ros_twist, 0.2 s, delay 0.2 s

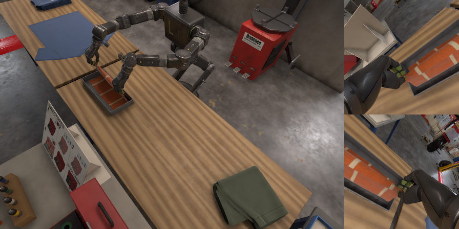R 705 -143 154, -7 -5 -100, 100 5 -7, 1, tips 16 41 123, 21 58 125, 4 57 124, -13 53 122, -28 55 109. L 698 176 155, -7 0 -100, -100 2 7, 0, tips 16 -42 123, 21 -58 125, 4 -56 125, -13 -52 122, -27 -54 110. Base. Camera 1051 1012 1095, -42 -42 -81, -76 65 6

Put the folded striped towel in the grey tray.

right_twist: {linear: {x: 0.060, y: 0.001, z: -0.049}, angular: {x: 0.00, y: -0.16, z: -0.01}}
right_gripper: {position: 0.000}
right_thumb: {thumb_x: 0.000, thumb_y: 0.000, thumb_z: 0.000}
right_index: {index_x: 0.000, index_y: 0.000, index_z: 0.000}
right_middle: {middle_x: 0.000, middle_y: 0.000, middle_z: 0.000}
right_ring: {ring_x: 0.000, ring_y: 0.000, ring_z: 0.000}
right_little: {little_x: 0.000, little_y: 0.000, little_z: 0.000}
left_twist: {linear: {x: 0.058, y: 0.001, z: -0.045}, angular: {x: 0.00, y: -0.15, z: 0.00}}
left_gripper: {position: 0.000}
left_thumb: {thumb_x: 0.000, thumb_y: 0.000, thumb_z: 0.000}
left_index: {index_x: 0.000, index_y: 0.000, index_z: 0.000}
left_middle: {middle_x: 0.000, middle_y: 0.000, middle_z: 0.000}
left_ring: {ring_x: 0.000, ring_y: 0.000, ring_z: 0.000}
left_little: {little_x: 0.000, little_y: 0.000, little_z: 0.000}
cmd_vel: {linear: {x: 0.000, y: 0.000}, angular: {z: 0.00}}
